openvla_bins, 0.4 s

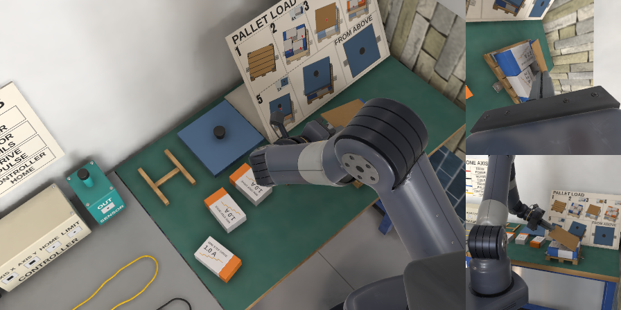R 233 -49 1129, 73 -31 61, 28 -69 -67, 2. Camera 1108, -7 -49 -87

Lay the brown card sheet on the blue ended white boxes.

128 129 130 128 128 128 32
